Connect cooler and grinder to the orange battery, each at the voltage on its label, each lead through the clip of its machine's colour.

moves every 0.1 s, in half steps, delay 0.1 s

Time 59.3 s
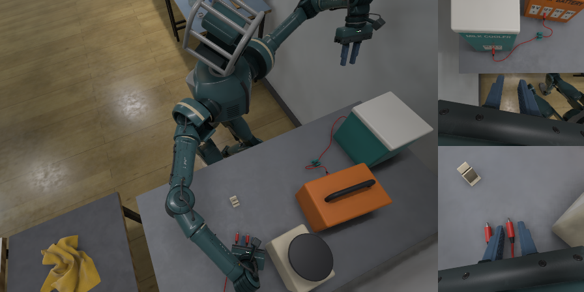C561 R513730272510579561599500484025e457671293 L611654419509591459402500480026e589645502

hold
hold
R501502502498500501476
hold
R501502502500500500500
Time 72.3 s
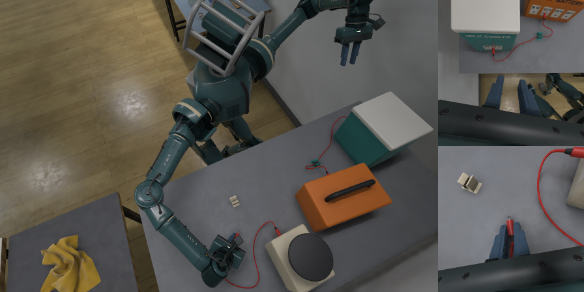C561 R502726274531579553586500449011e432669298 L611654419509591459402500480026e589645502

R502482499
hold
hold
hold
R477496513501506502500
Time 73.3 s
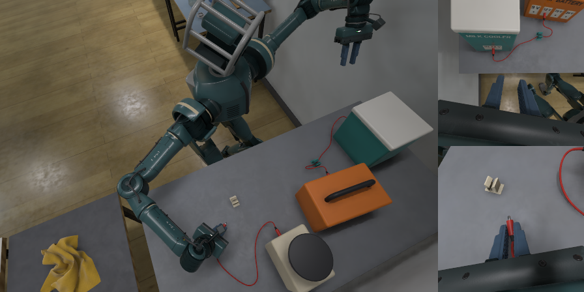C561 R485721284538579548578500438011e410679311 L611654419509591459402500480026e589645502

R421492552502520499500
R419496553501522502500
R422498559501524502500
R434496562501528502500e448546602
R488498550502532499500e470534572
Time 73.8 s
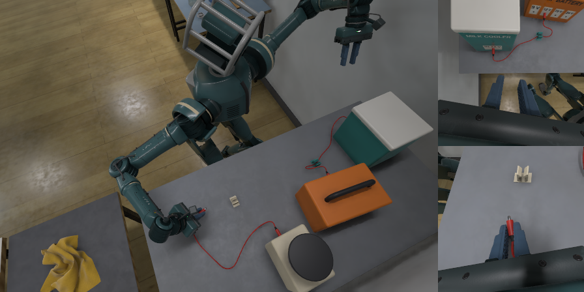C561 R465720299548579538563500422011e393692336 L611654419509591459402500480026e589645502

R550502532502532499500e493514523
R587506511501528502500e508496481
R596504499500524500500e519484457
R583502493499518498500e519482457
R562500495500512497500e518488465
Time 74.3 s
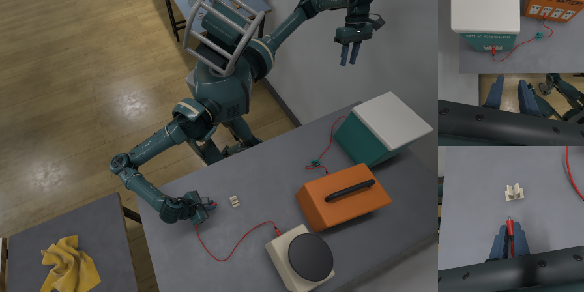C561 R483720303555579526543500410011e394692333 L611654419509591459402500480026e589645502

R533498497e510490480
R512498499500502500500e504498492
Re500498497
hold
hold
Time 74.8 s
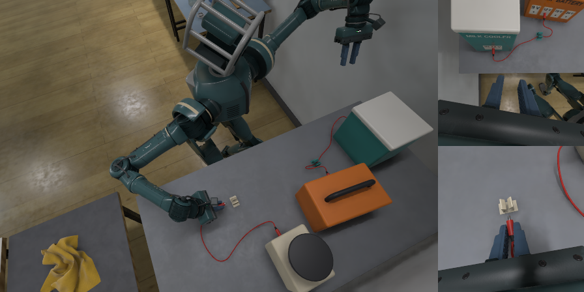C561 R487720302556579525540500409011e395690330 L611654419509591459402500480026e589645502

R521504511
R542508521
R553508525
R554506526
R553506529
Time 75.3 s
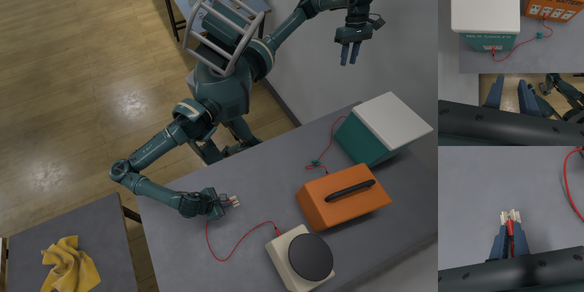C561 R497722307556579525541500409011e399687324 L611654419509591459402500480026e589645502

R551506529
R543512522
R534520517
R524528511
R520530510
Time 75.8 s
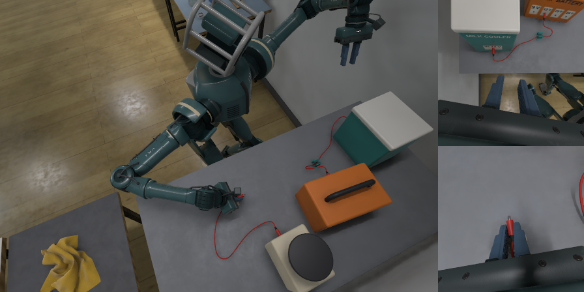C561 R508726312556579525541500409011e404682317 L611654419509591459402500480026e589645502

R524526511
R534522517
R543510519
R548500523
R554498526
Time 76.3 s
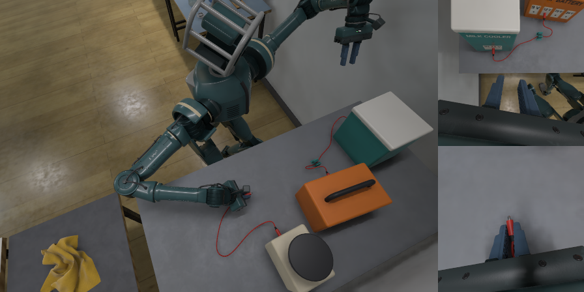C561 R517730317556579525541500409011e412678309 L611654419509591459402500480026e589645502

R557494527500504497500
R552490518499514498500e547476473
R543488509500524500500e541476478
R539486508500528500500e536478482
R537486509500530500500e536478482
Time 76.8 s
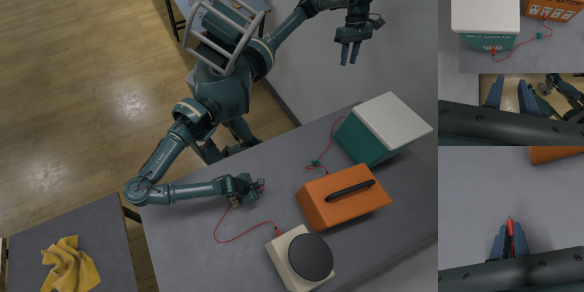C561 R530728321559579517527500404011e424672302 L611654419509591459402500480026e589645502

R536486507500532500500
R532490508500534500500
R531490507500536500500
R531488507502536499500
R529488505502536499500
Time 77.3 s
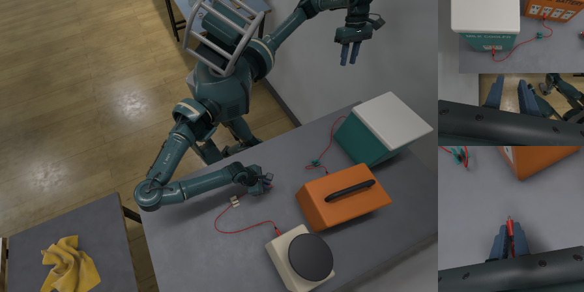C561 R539724323561579496494500400011e436666297 L611654419509591459402500480026e589645502

R528488506500536500500
R529490505500536500500
R532492505500538500500
R544492504500550500500e612468496
R556490507500564500500
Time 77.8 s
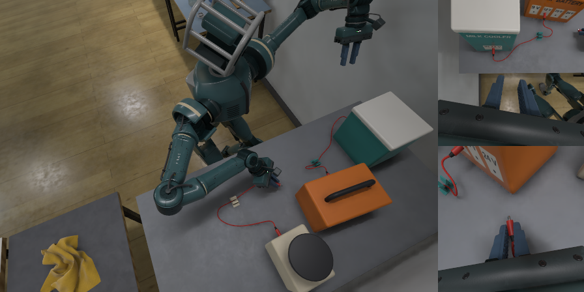C561 R547722324557579477462500407011e457661294 L611654419509591459402500480026e589645502

R564488511499570498500
R564488513499572498500
R563488512502572499500e643484553
R561490513502570499500e625486559
R551494511499558498500e600498556
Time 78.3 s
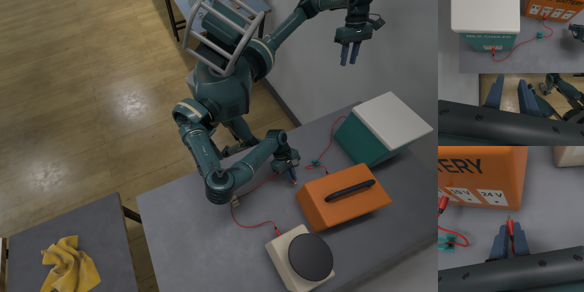C561 R564719327532579447414500449011e496655304 L611654419509591459402500480026e589645502

R537498509500544500500
R521500504500524500500
hold
hold
R500500500502500499500
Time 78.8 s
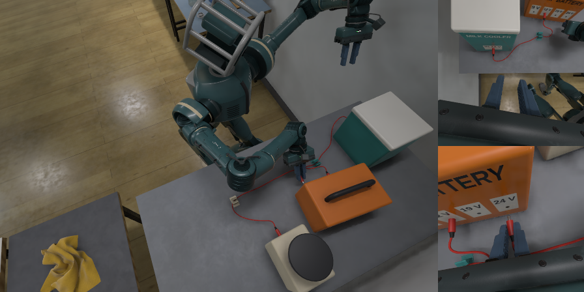C561 R569719328520579441405500468011e506657310 L611654419509591459402500480026e589645502

R502500499
R503502485
R505502473
R503502478
hold
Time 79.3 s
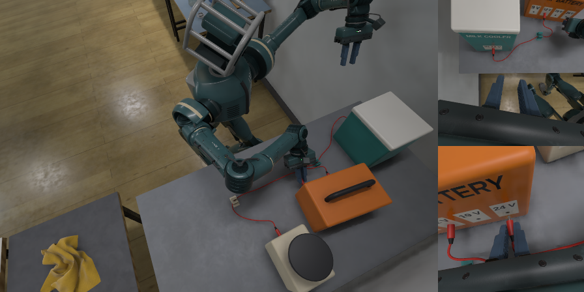C561 R570719324520579442405501468011e504657309 L611654419509591459402500480026e589645502

hold
hold
hold
hold
R502498499
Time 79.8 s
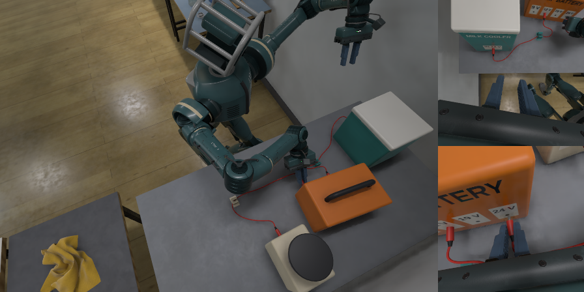C561 R570719324520579442405501468011e504657309 L611654419509591459402500480026e589645502

R503496498
R503496495
R503498490
R503500485
R504500482
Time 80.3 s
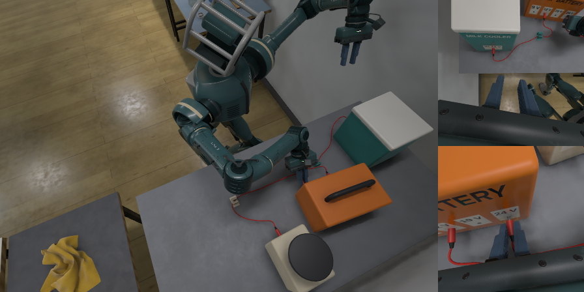C561 R571719323521579443406501467011e503657308 L611654419509591459402500480026e589645502

R507500479
R507500477497502500500
R506500478
R503500485
R501500492
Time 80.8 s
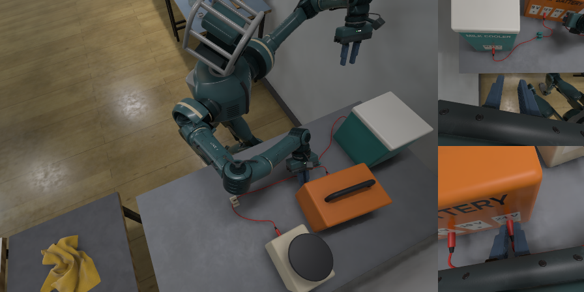C561 R571719322520580443406500467011e503657308 L611654419509591459402500480026e589645502

R500500497
R499500498
hold
hold
R499500498500502500515
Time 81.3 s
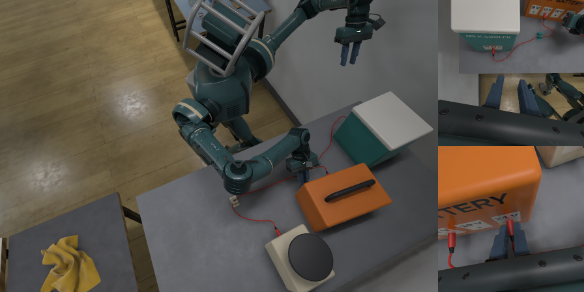C561 R571719322520579442405501468011e503657308 L611654419509591459402500480026e589645502

hold
hold
hold
R497498510
R493492523
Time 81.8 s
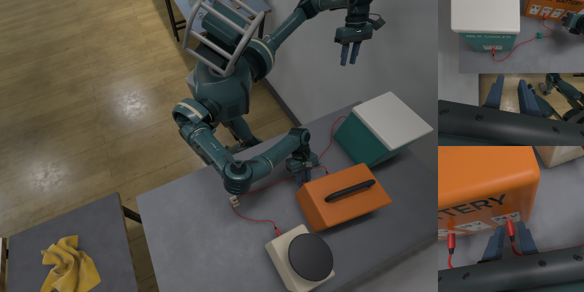C561 R571719322520579442405501469026e503657308 L611654419509591459402500480026e589645502

R489480534
R489466534
R487446533507500502500
R484424535519500508500
R481412540529500511500
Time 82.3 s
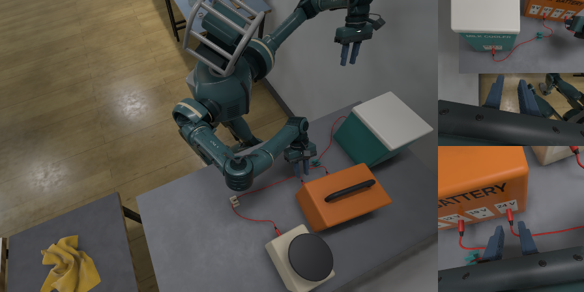C561 R567705332517584449405500468026e503652310 L611654419509591459402500480026e589645502

R482412545531500511500e481462502
R484424541530500509500
R485442530523500507500e488472504
R490466516515500506500e490480503
R495484507e495488504
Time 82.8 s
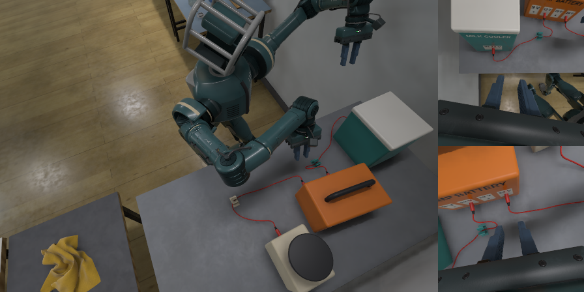C561 R563690340512594467405501468026e499644311 L611654419509591459402500480026e589645502

Re498496501
hold
hold
hold
hold
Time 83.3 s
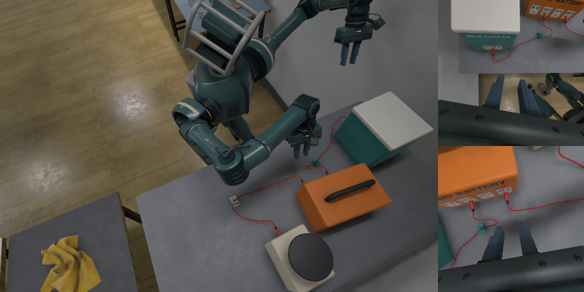C561 R563689340511594468405500468026e499643311 L611654419509591459402500480026e589645502

hold
hold
hold
hold
hold
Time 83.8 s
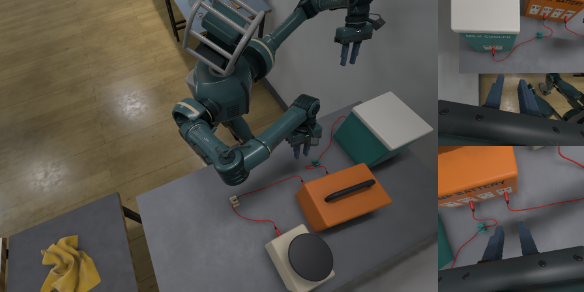C561 R563689340511594468405500468026e499643311 L611654419509591459402500480026e589645502

hold
hold
hold
hold
hold
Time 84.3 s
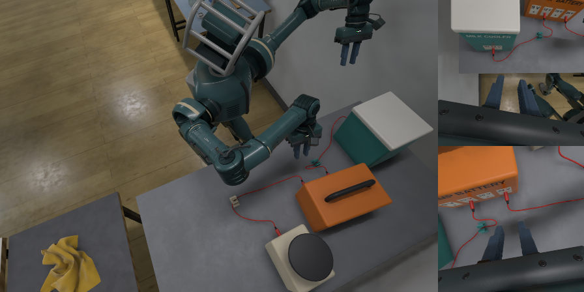C561 R563689340511594468405500468026e499643311 L611654419509591459402500480026e589645502

hold
hold
hold
hold
hold
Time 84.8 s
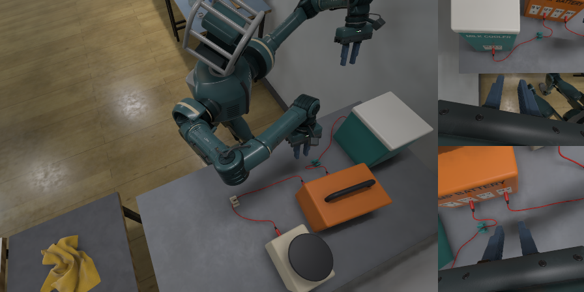C561 R563689340511594468405500468026e499643311 L611654419509591459402500480026e589645502

done
